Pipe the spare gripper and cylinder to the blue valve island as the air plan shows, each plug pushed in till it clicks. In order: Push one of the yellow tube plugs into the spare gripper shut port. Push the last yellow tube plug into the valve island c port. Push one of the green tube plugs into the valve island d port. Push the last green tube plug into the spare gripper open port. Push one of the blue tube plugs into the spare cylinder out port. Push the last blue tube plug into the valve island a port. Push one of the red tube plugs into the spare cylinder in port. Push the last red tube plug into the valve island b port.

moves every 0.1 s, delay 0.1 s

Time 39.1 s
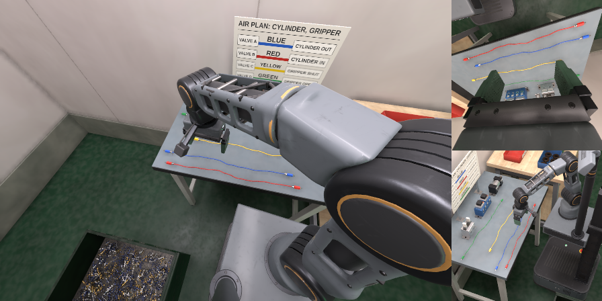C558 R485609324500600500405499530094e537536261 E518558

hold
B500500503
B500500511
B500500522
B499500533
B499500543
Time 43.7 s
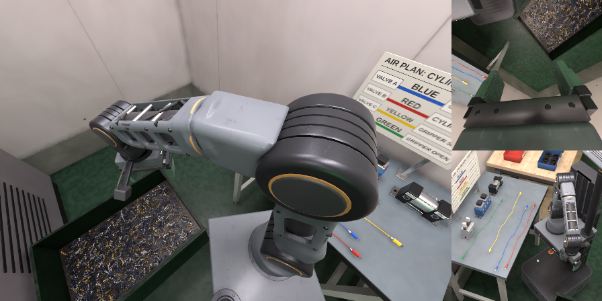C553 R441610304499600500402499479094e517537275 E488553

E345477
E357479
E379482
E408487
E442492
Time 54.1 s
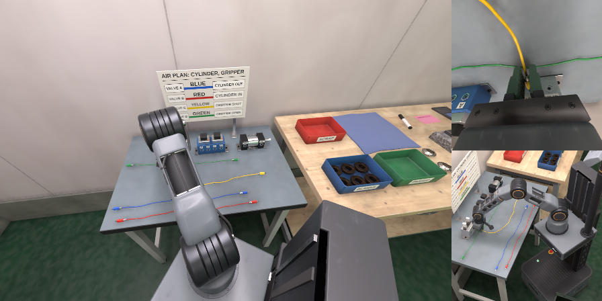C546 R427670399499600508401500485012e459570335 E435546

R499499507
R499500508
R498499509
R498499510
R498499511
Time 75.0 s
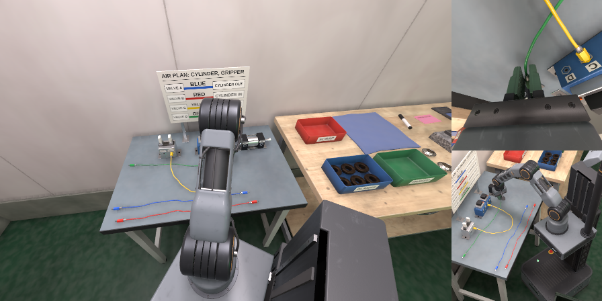C546 R505665406504600507412500548012e496563336 E435546

R497498498500482500500
R495501497499482500500
R495504497499481500500
R495506499500481500500
R495507501500482501500
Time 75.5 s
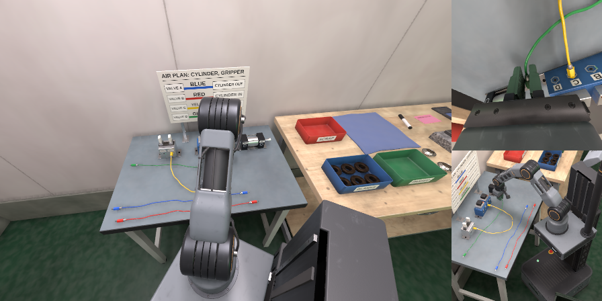C546 R504665404501600507401500514012e495562335 E435546

R495507502500483501500
R497506502500485500500
R498504501500491500500
hold
hold
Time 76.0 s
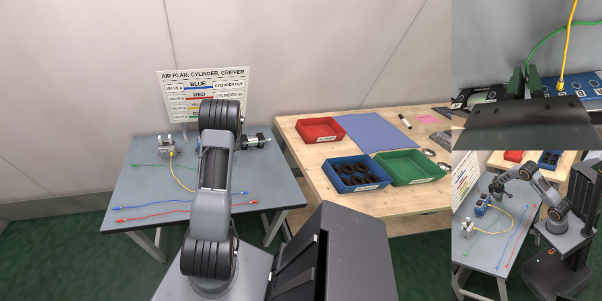C546 R502668405499600507401500486012e495563337 E435546

hold
hold
R495501502
R488504505
R483506507
R482506508
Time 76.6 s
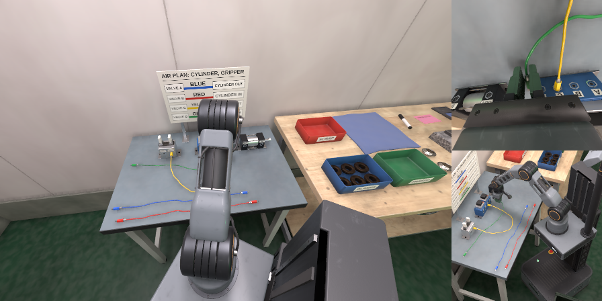C546 R499669406499600507401500486012e494564338 E435546

R487504509
R494502509
R498500509
R499499508
R499499509501500500500
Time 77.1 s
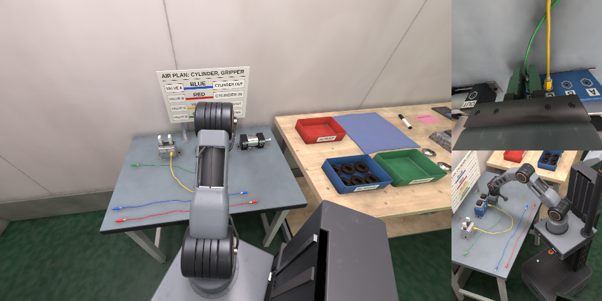C546 R493671411498600507401499486012e491568341 E435546

R499499510
R499499511
R499499512
hold
R499499509
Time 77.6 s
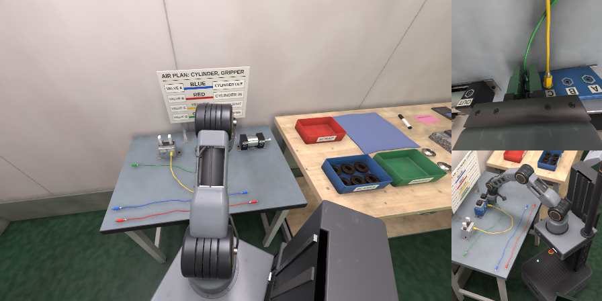C546 R493671413498600506401499486012e491570343 E435546

hold
hold
R500499506
R500499503
R500499500
R501499498
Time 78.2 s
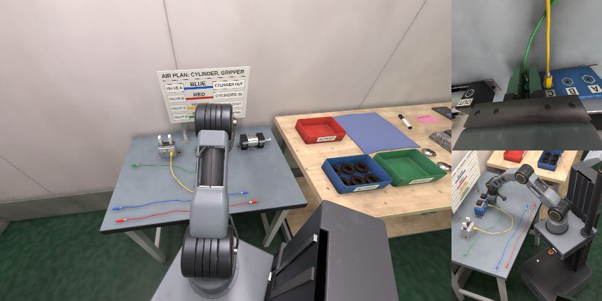C546 R493671413499600507401499486012e491569342 E435546

hold
hold
R501499498500500500514
hold
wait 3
R500499499
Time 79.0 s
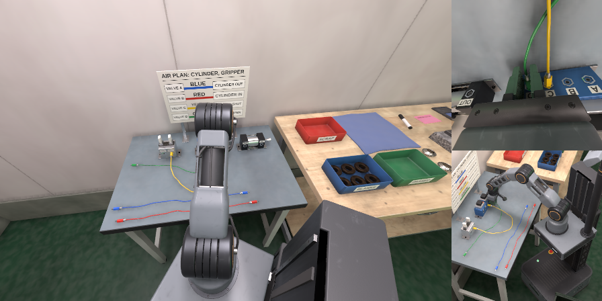C546 R493671412498600507401500486019e491569342 E435546

hold
hold
hold
R500495498
R499488496500499500500
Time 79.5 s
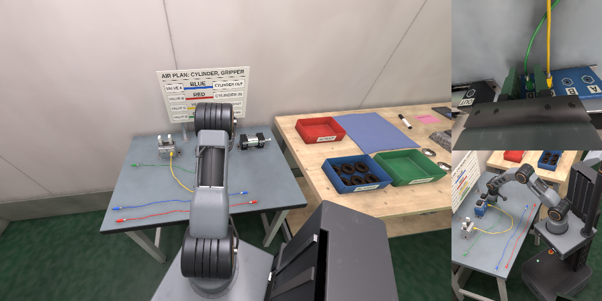C546 R493670412498600507401500486026e491568342 E435546

R492482494500496500500
R481481492500493500503
R468486491500488500500
R457493491500484500504
R452497491500483500500
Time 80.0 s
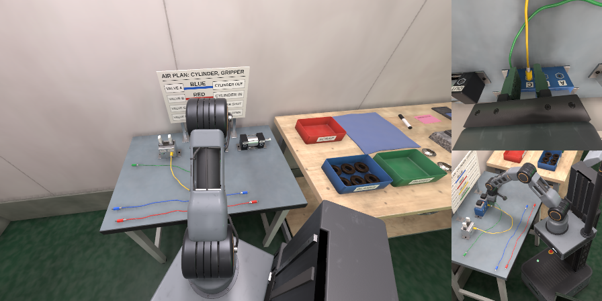C546 R483662408497600508404500472028e488562337 E435546

R452497491500482500500
R452496492500482500500
R452497492500482500503
R452498492500482500500
R452498492499483501500
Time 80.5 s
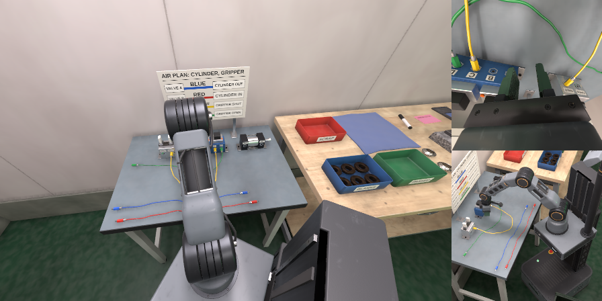C546 R456661403496600507419501441033e476561334 E435546

R452500493499483501500
R452501494500482500503
R452502494500482500500
R452502494500482501500
R452503495500482501500
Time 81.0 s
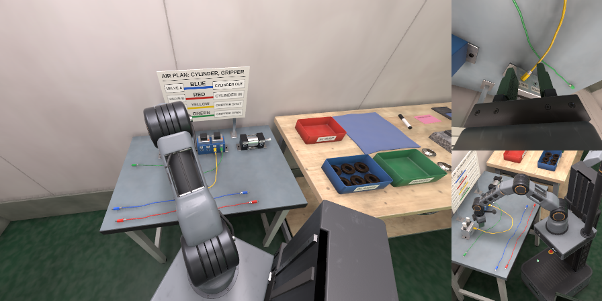C546 R430661399494600504443500418036e464564333 E435546

R452505496500482500500
R451506496500483500500
R452506496500483501503
R452506496500482501500
R452507497500482501500
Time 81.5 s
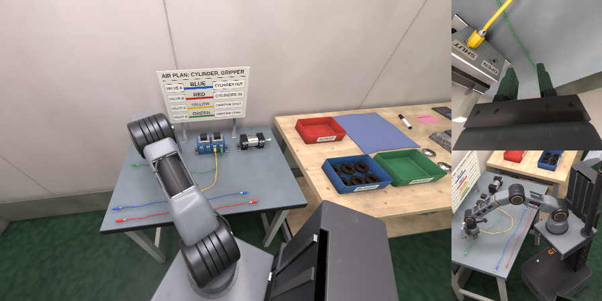C546 R403664397493600502473500404037e452574334 E435546

R455507497500484501500
R460506497500486500500
R470504498501489500500
R481503499501493501500
R492501500500497501500
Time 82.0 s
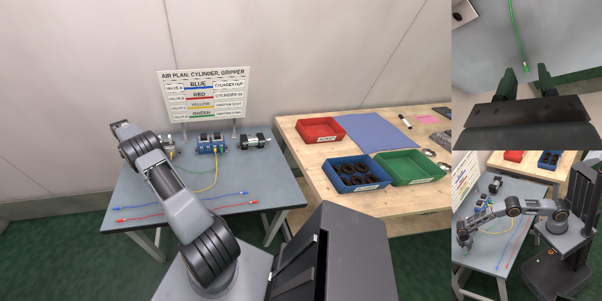C546 R383667395493600500500500400039e440589335 E435546

R498500500
hold
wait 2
R500505501500500500496
R500511502500500500488
R500518503
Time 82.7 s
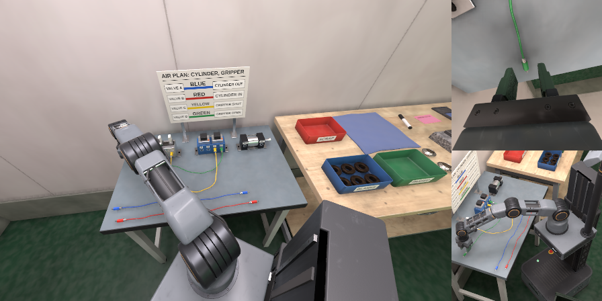C546 R381667395492600500501500400039e439592335 E435546

R500523503500500500487
R500521503
R500516502
R501512500
R500509500
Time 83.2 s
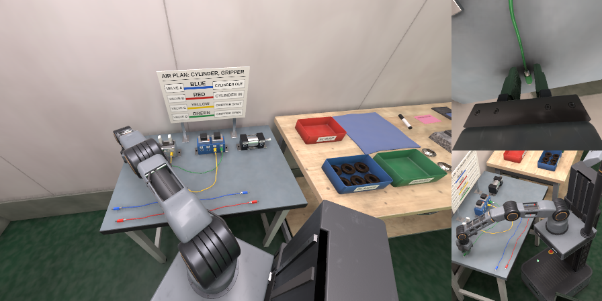C546 R381678396492600500501500400026e438599337 E435546

R500505500
R500502500
hold
R500502500500500500474
hold
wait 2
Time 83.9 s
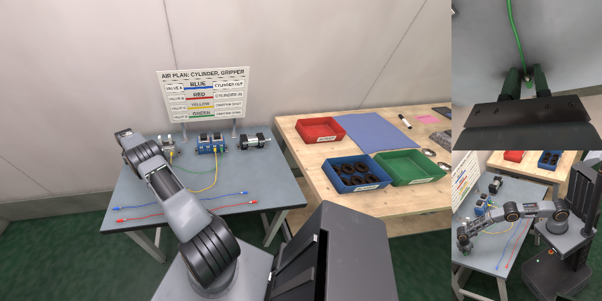C546 R381680397492600500501500400026e438600337 E435546

hold
hold
hold
hold
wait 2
R500496499500503500500
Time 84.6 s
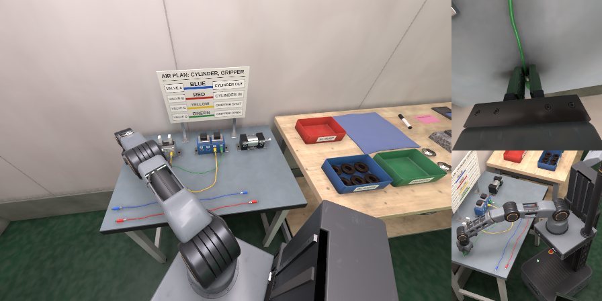C546 R381680397492600500501500400012e438600337 E435546

R500490499500506500500
R502480500500510500500
R504476499500514500500
R507478499500516500500
R509483498500517500500
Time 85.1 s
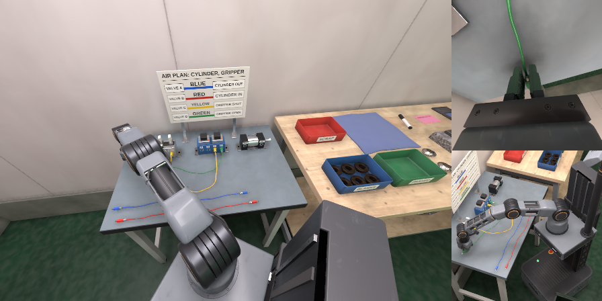C546 R383671396492600502483500401012e439594336 E435546

R511488498500517500500
R513490497500517500500
R514492497500517500500
R514493497499517500500
R514495497499517500500
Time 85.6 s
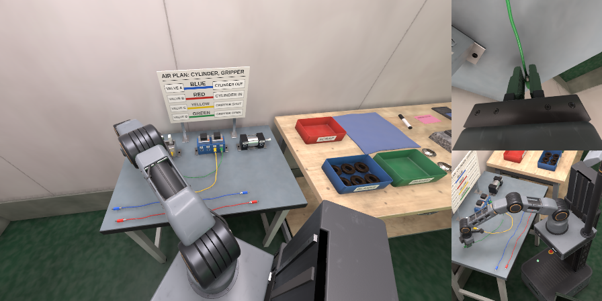C546 R389666395492600504452500412012e443583334 E435546

R514495497500517499500
R515496496500517499500
R517497496500517500500
R518498496500517500500
R518499496500517500500
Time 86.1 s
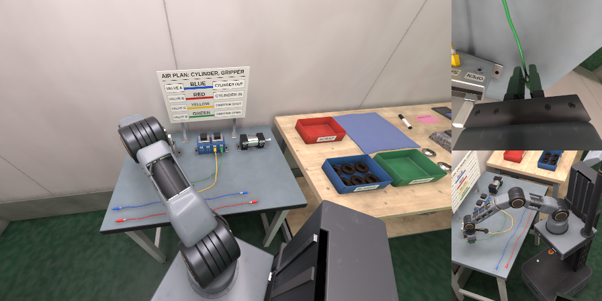C546 R398663393494600506427500432012e447575332 E435546

R518501496500517500500
R519502496500517499500
R519504498500517499500
R518507500500517500500
R515509502500518500500
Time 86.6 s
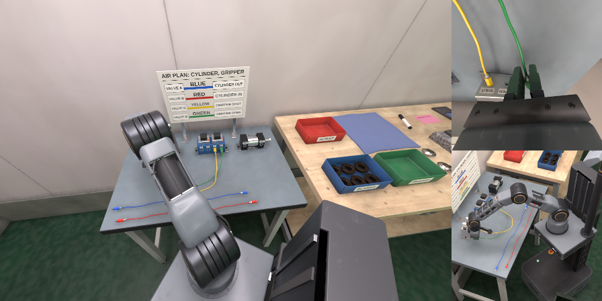C546 R408665392497600507409500459012e451570330 E435546

R513511503500517500500
R511511504500514500500
R509509504500511500500
R505506502500506500500
hold
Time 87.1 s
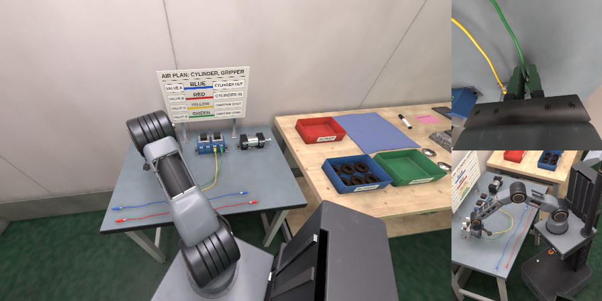C546 R414670393499600508401500485012e453571332 E435546

hold
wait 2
R503500503
R506501507
R507501510500501500500
R506500510
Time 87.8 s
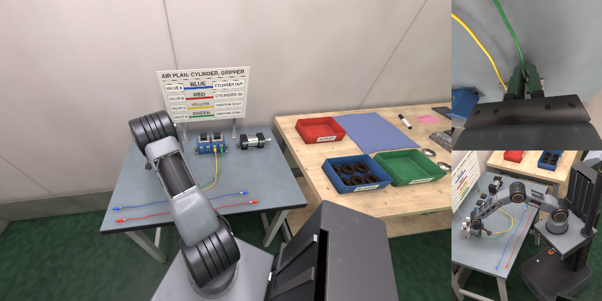C546 R416671395499600508401500485012e454571333 E435546

R503500509
R500500508
R499500508
R499500507
R499499508
